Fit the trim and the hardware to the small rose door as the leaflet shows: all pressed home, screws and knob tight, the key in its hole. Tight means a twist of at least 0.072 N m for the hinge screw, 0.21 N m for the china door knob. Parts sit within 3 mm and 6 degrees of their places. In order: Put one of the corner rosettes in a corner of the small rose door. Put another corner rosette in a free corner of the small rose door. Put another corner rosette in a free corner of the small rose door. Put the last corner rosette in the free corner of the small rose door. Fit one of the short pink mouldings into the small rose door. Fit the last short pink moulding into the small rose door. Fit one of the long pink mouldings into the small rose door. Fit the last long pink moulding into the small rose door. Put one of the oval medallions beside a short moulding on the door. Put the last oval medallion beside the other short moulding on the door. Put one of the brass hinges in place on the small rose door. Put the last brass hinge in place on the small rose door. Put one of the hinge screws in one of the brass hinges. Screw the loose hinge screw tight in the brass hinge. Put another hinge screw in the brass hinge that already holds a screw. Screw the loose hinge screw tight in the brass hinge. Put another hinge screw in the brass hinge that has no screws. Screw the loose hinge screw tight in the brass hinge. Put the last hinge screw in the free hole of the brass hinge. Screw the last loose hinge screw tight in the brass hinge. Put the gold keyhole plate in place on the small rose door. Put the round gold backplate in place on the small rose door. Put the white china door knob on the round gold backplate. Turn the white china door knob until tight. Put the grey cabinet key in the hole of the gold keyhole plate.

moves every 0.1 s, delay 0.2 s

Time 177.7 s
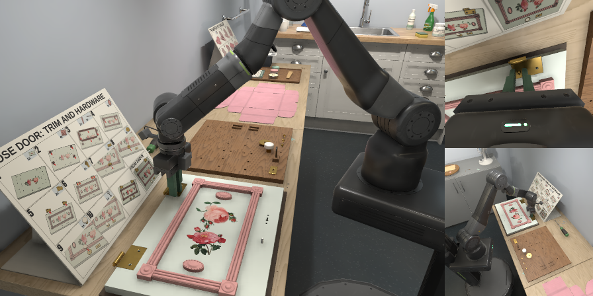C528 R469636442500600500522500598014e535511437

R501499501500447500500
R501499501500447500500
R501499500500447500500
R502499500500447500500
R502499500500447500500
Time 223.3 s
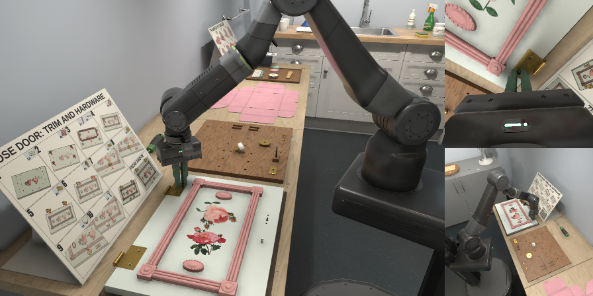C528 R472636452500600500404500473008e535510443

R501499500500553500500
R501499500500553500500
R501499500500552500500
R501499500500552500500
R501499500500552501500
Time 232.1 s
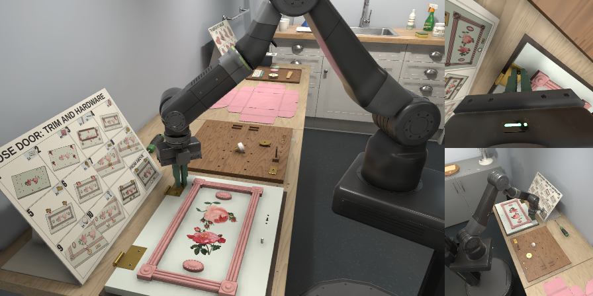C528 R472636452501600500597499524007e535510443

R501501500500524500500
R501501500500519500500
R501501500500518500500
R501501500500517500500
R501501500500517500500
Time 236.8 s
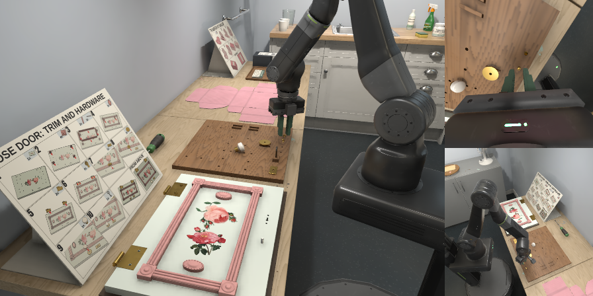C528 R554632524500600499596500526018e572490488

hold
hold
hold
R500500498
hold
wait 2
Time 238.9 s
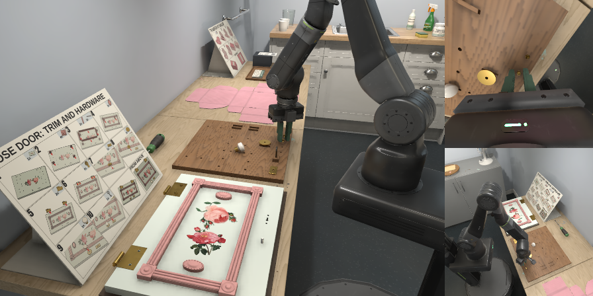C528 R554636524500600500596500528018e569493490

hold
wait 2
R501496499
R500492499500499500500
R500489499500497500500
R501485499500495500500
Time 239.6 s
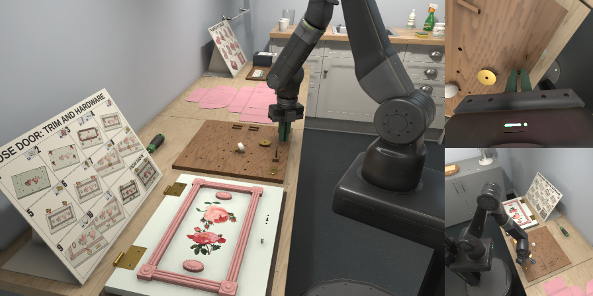C528 R554635524500600500596500528008e570492489

R501476499500491500500
R499469496500487500500
R492471487500484500500
R485479478500482500500
R481487472500482499500
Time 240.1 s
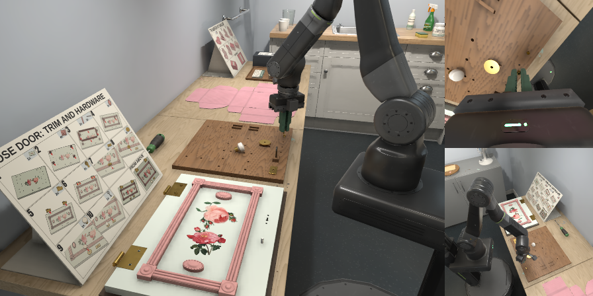C528 R553623523500600500590500544008e579485479

R479492469500482500500
R478496468499482500500
R479498469499482500500
R479499469499482500500
R479500469500482501500
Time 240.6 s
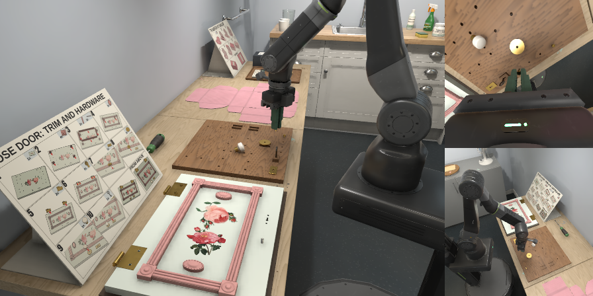C528 R542618507501600501569499572008e578483469

R478500469500482501500
R479500469499481500500
R479500469499481500500
R479499469499482500500
R479499469500482500500
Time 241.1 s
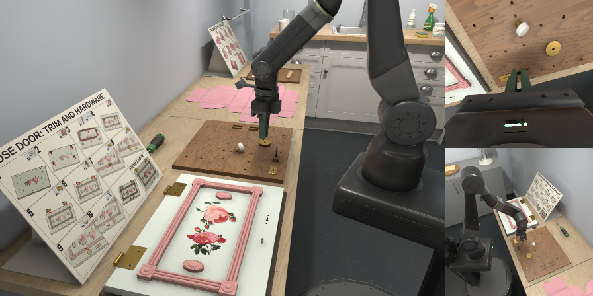C528 R530618489501600501539499592008e574483460

R478500469500482501500
R479500469499482501500
R479499469499482500500
R479499469499482500500
R479500469500482500500
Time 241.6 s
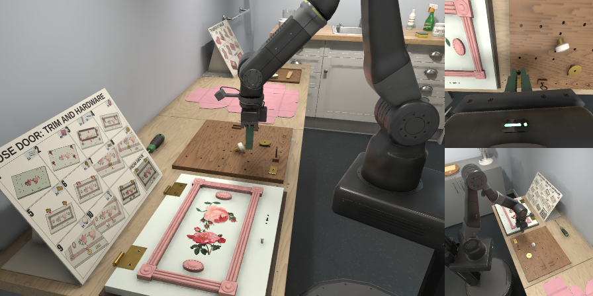C528 R518618472500600501505499600008e569485452

R479500469500482500500
R479499469499482500500
R479499470499482501500
R479500470499482501500
R479500469500482500500
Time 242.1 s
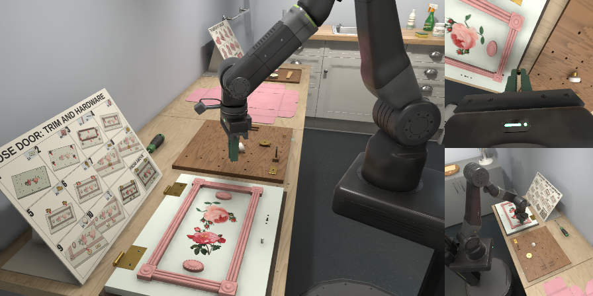C528 R505618454501600500470500595008e563488444

R479499469500482500500
R480499470499482500500
R480499470499482501500
R479500469500482501500
R479499469500482500500
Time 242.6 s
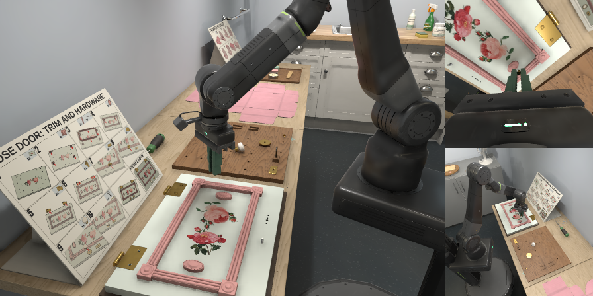C528 R493618437501600500439500579008e557493436

R479499470499482500500
R479499470499482500500
R479499470500482500500
R480500469500482501500
R480500469499482501500
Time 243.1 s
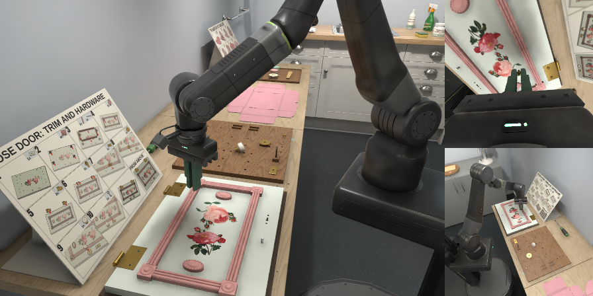C528 R481618419501600500415501553008e550500427

R479499470499482500500
R479499470500482500500
R479499470500482501500
R480500469500482501500
R480501469500482500500
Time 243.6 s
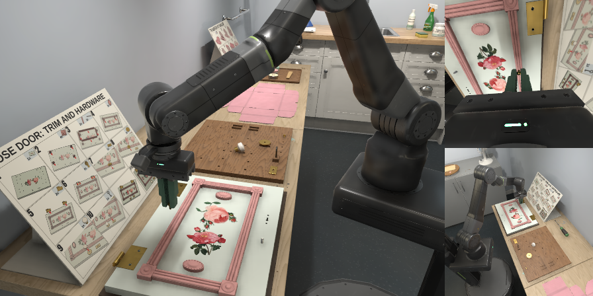C528 R469618402501600500402500520008e544509418

R479504470499482500500
R480508471499482500500
R482515474500482501500
R485520478500482501500
R491522485499483500500
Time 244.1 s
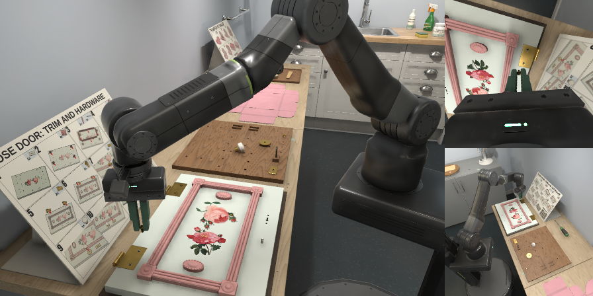C528 R457621385501600500401501485008e536523408

R495521493499485500500
R498514498500489501500
R501507500500494501500
R502502500
hold
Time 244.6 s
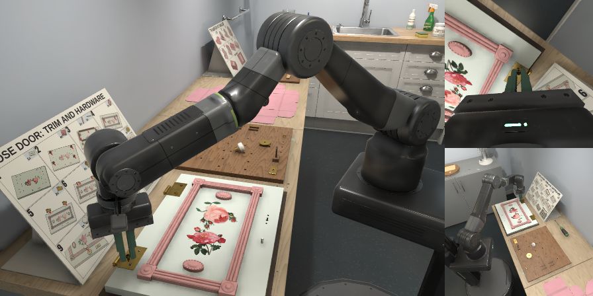C528 R453631379500600500409500459008e532531405

hold
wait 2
R502499501
hold
hold
R501499501
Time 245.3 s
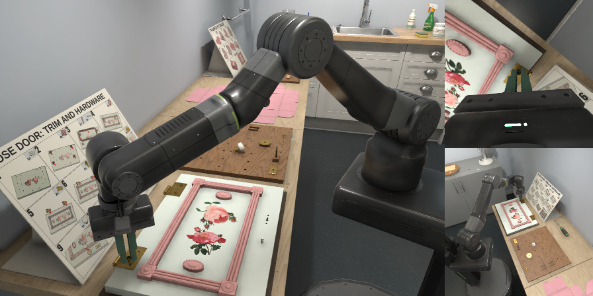C528 R454632379500600500409500458008e532531405

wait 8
R501500500
R501502500
R501504500
R501505500
R501505500
R501505500
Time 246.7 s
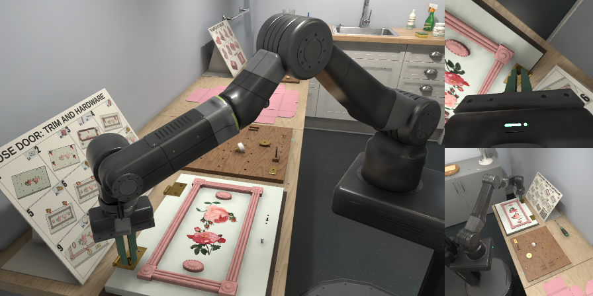C528 R454634379500600500409500458008e532532405

hold
hold
R501501501499521500500
R501501501499543500500
R501501501500551500500
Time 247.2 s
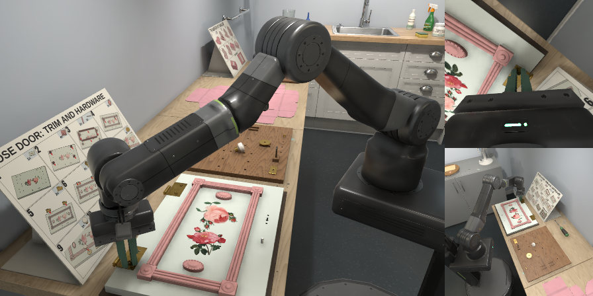C528 R454635379500600500407500462008e531532405

R501500501500551500500
R501500500500551500500
R501500501500552500500
R501500501500552500500
R501500501500551500500
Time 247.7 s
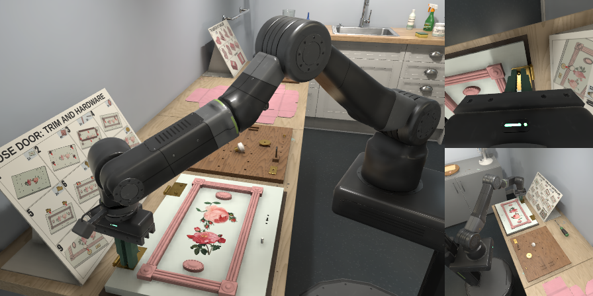C528 R454635379500600500416500554008e531532405

R501500501500551500500
R501500501500551500500
R501500501500551500500
R501500501500551500500
R501500501500551500500
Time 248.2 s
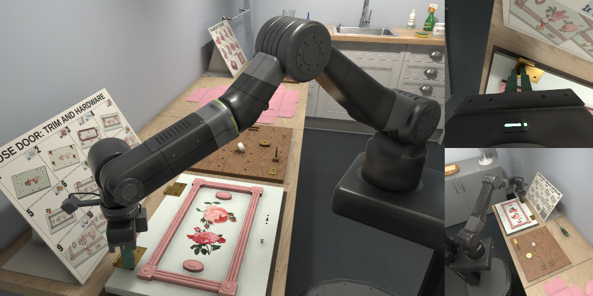C528 R454635379500600500498500600008e531532405

R501500500500551500500
R501500500500551500500
R501499500500551500500
R501499501500551500500
R501499501500551500500
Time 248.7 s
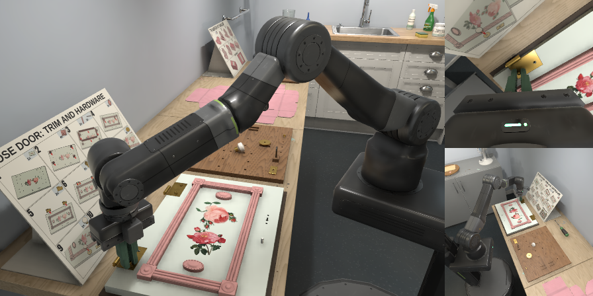C528 R454635379500600500582500557008e531532404

R501499501500551500500
R501499500500551500500
R501499500500551500500
R501499500500548500514
R501499500500532500506
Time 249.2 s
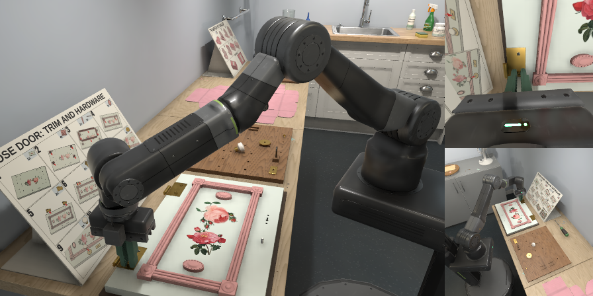C528 R454635379500600500593500463008e531532404

R501499501500514500500
R501499501500505500500
hold
R501499500
hold
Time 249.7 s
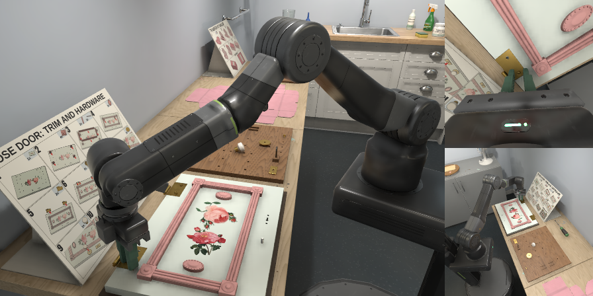C528 R454635379500600500570500429014e531533404

hold
hold
R501499501500477500500
R501499501500455500500
R501499500499448500500
R501499500499447500500
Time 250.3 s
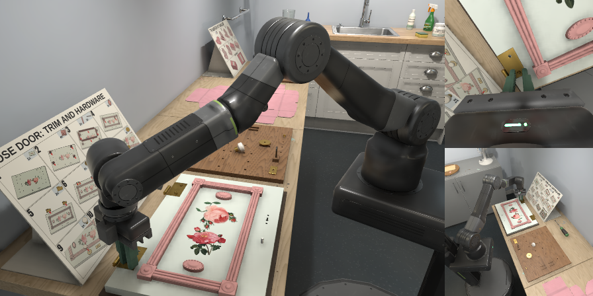C528 R453635379500600500590500456014e531533404

R501499501500447501500
R501499501500447501500
R501499500500447500500
R501499500500447500500
R501499500500447500500
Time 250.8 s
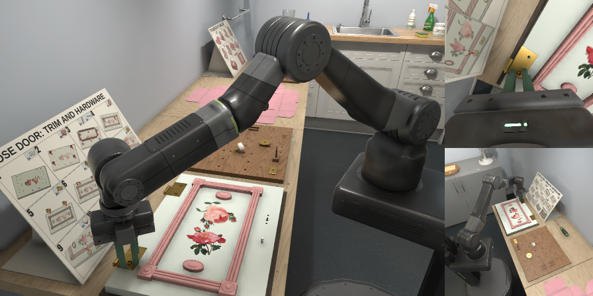C528 R453635379500600500584500554014e531532405

R501498500500447500500
R501499500500448500500
R501499500500448500500
R501499500500447500500
R501499501500447500500
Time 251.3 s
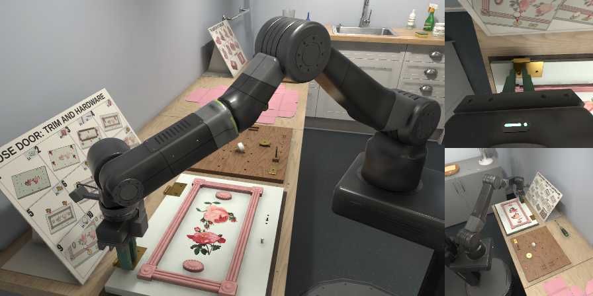C528 R453635379500600500499500600014e531532404

R502499501500447500500
R502499500500447500500
R501499500500447500500
R501499500500447501500
R501499501500447501500
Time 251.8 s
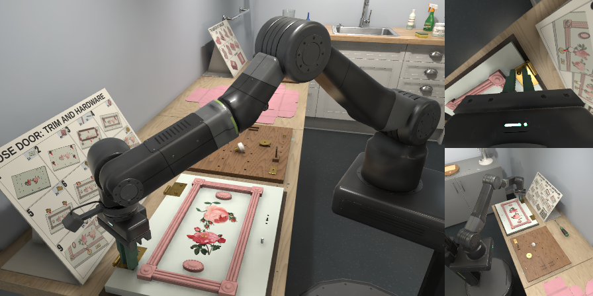C528 R454635379500600500414500551014e531532404

R501499500500447500500
R501499500500448500500
R501499500500448500500
R501499501500447500500
R501499501500447500500
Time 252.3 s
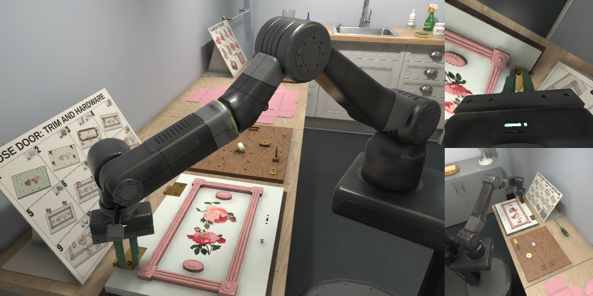C528 R454635379500600500411500454014e531532404

R501499501500447500500
R501499500500447500500
R501499500500447500500
R501499500499451500486
R502499500499467500500
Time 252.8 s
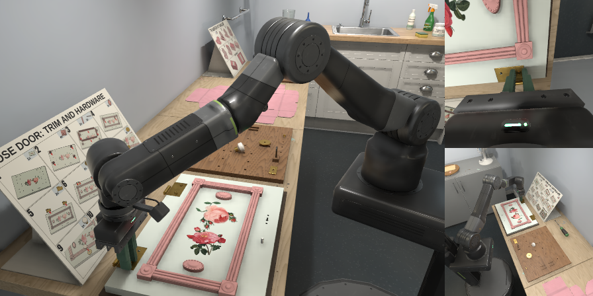C528 R453635379500600500493500400014e531533404

R501499501500488501500
R501499500500517501500
R501499500500541500500
R501499500500551500500
R501499500500553500500
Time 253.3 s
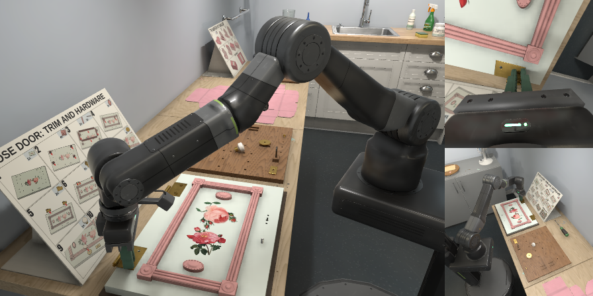C528 R453635379500600500492500400008e531532405

R501499500500552500500
R501499500500552500500
R501499500500553500500
R501499500500552500500
R501499500500552500500
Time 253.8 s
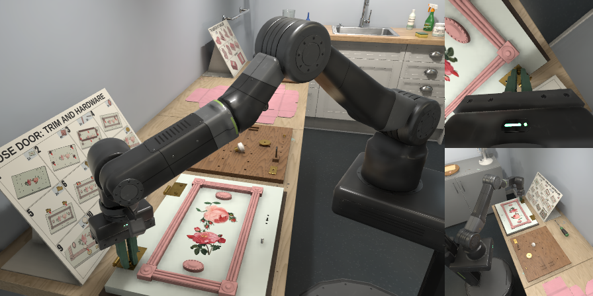C528 R454635379500600500411500454008e531532404

R501499500500552500500
R501499500500552500500
R501499500500553500500
R501499500500553501500
R501499500500552501500
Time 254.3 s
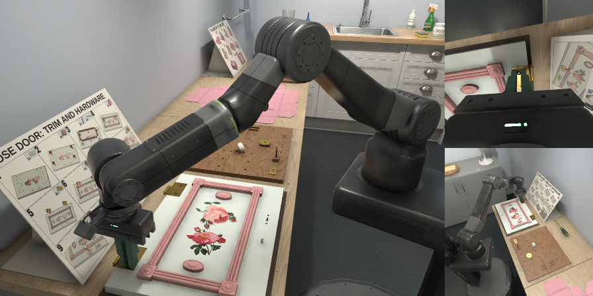C528 R454635379500600500414500551008e531533404

R500499500500552500500
R500499500500552500500
R500499500500552501500
R500499500500552501500
R500499500500552501500
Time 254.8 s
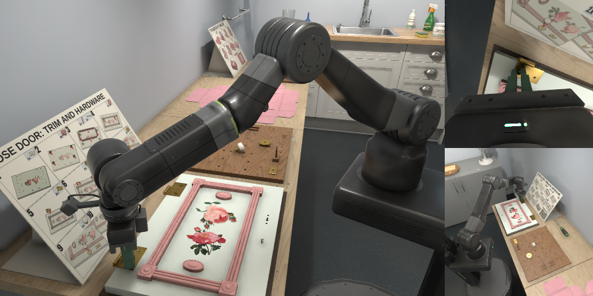C528 R454635379500600501496499600008e531533404

R500499500499553501500
R500499501499553500500
R500499501500552500500
R501499501500552501500
R501499501500552501500
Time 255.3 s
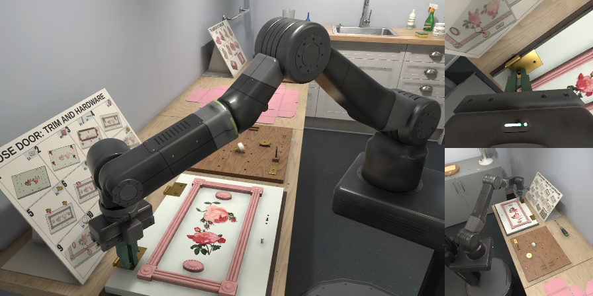C528 R454635379501600500583499556008e531533404

R501499501500552500500
R501499501500553500500
R501499501500553500500
R501499501500549500514
R501499501500532500506
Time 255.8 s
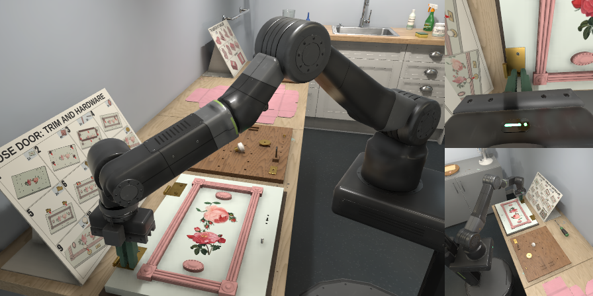C528 R454635379500600500592500460008e531532404

R501499501500515500500
hold
R501499501500501500500
R501499500
hold
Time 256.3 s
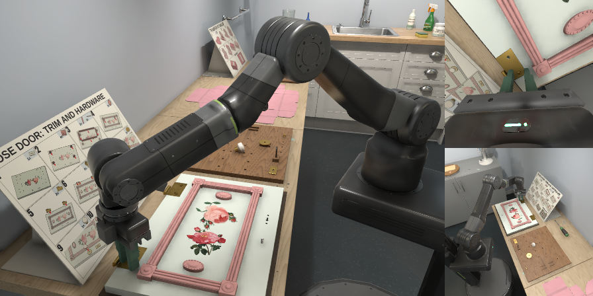C528 R453635379500600500574500433020e531532405

hold
hold
R501499500500478500500
R501499500500455500500
R501499500500448500500
R502499501500448500500
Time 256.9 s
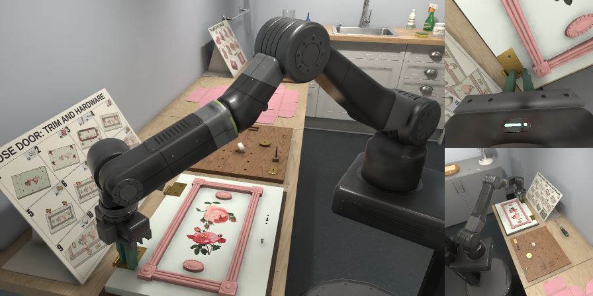C528 R453635379500600500588500452014e531533404

R502499501500448500500
R501499500500448500500
R501499500500447500500
R501499500500447500500
R501499501500448500500
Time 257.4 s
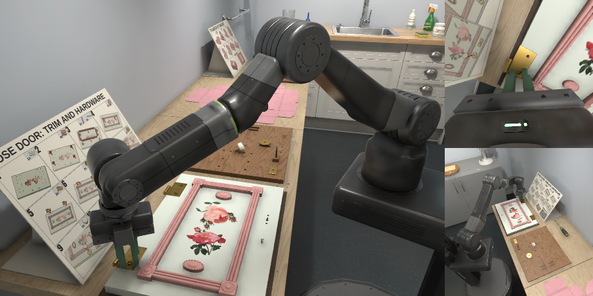C528 R453635379500600500587500549014e531533404

R501499501500448500500
R501499500499448500500
R501499500499448500500
R501499501500448500500
R501499501500448501500
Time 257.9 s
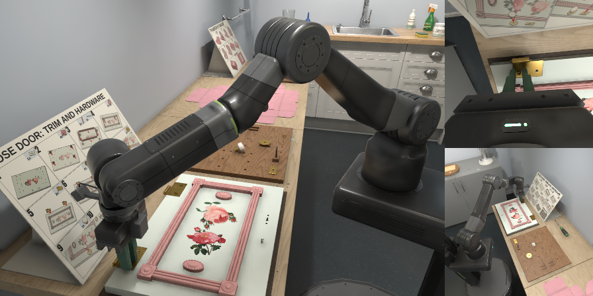C528 R453636379500600500505500600014e531533404

R501499500500448501500
R501498500500448500500
R501498500500447500500
R501499500500447500500
R501499500500448500500
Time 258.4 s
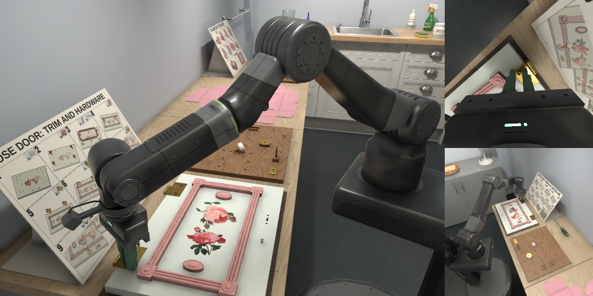C528 R453635379500600500418500558014e531532405

R501499500500448501500
R501499501500448501500
R501499501500448500500
R501499500500448500500
R501499500500448500500
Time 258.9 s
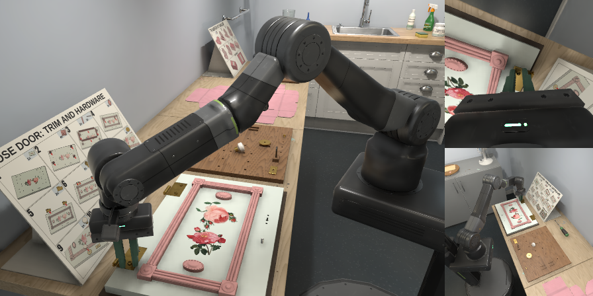C528 R453635379500600500408500462014e531532405

R502499501500448500500
R502499501500448501500
R501499500500447501500
R501499500500451500486
R501499500500467500500
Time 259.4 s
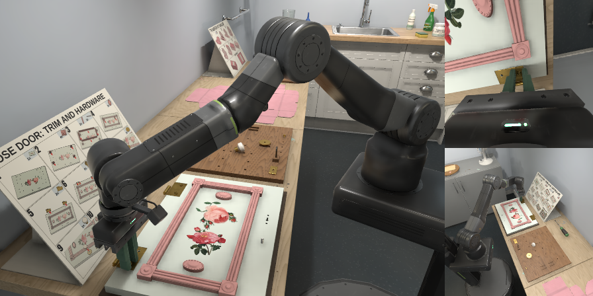C528 R454635379500600500483500401014e531532404

R501499500500488500500
R501499500500517500500
R501499500500542500500
R501499500500551500500
R501499500500552500500
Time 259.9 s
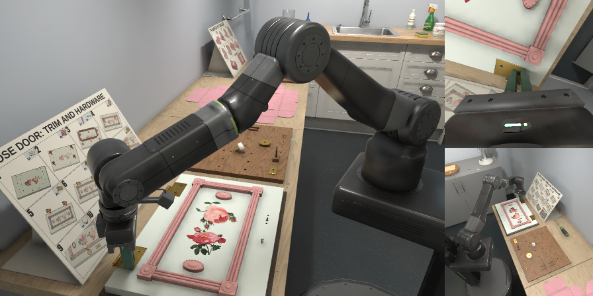C528 R454635379500600500502500400008e531533404

R501499500500553500500
R501499500500553500500
R501499500500552501500
R501499500500552501500
R501499500500553500500
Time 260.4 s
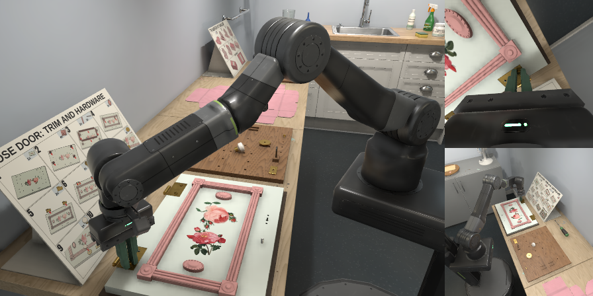C528 R454635379500600500416500446008e531532404

R501499500500553500500
R501499500500552500500
R501499500499552500500
R501499500499552500500
R501499500500552500500
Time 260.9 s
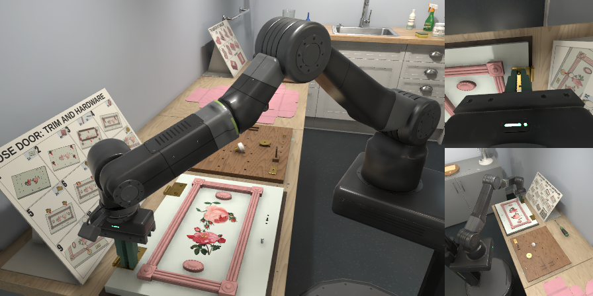C528 R454636379500600500409500542008e531532404

R501499500500553500500
R501499500500553500500
R501499500500552500500
R501499500500552500500
R501499500500553500500
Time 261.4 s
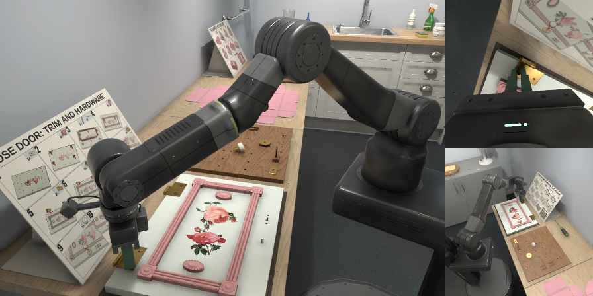C528 R454636379500600500488500599008e531533404

R501499500500553501500
R501499500500552501500
R501499500500552500500
R501499501500552500500
R501499501500552500500
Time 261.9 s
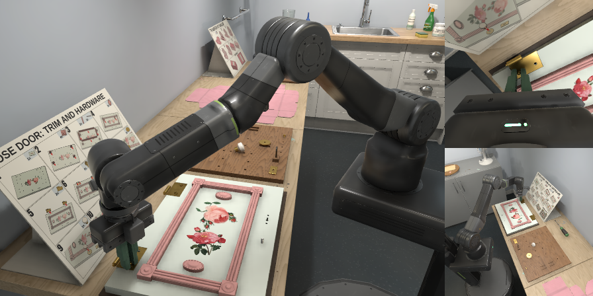C528 R454636379500600500577500563008e531533404

R501499501500553500500
R501499500500553500500
R501499500500552500500
R501499500500549500515
R501499501500533500506
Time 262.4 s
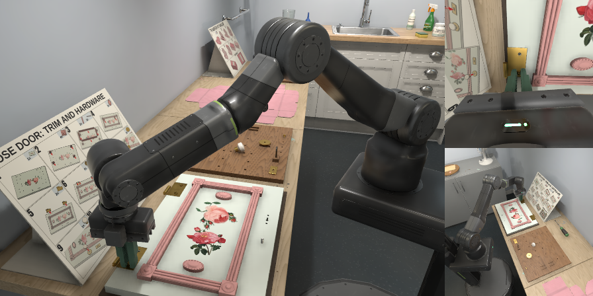C528 R454636379501600500595500468008e531533404

R501499501500515501500
R501499500500505501500
R501499500500501500500
hold
hold
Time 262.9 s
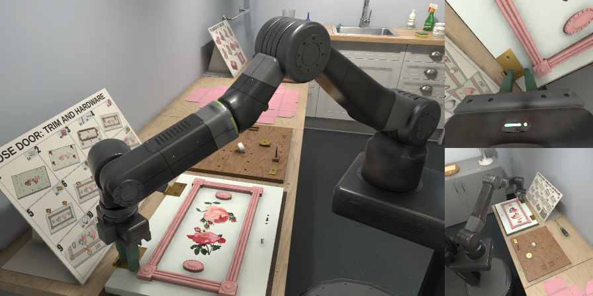C528 R454636379500600500573500432014e531533404

hold
hold
R501499500500478500500
R501499500500455500500
R501499500500448500500
R502499501500448500500
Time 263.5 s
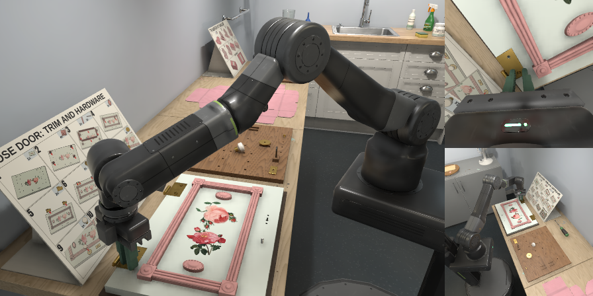C528 R453636379500600500587500451014e531533404

R502499501500447500500
R501499500500447500500
R501499500500448500500
R501499500500448500500
R501498501500448500500
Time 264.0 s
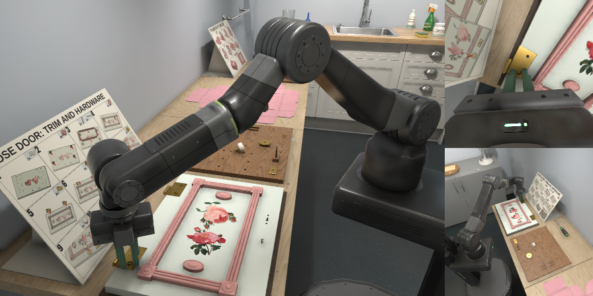C528 R454636379500600500588500548014e531533404

R501499501500447500500
R501499500500447500500
R501499500500448500500
R501499500500448500500
R501499501500448500500
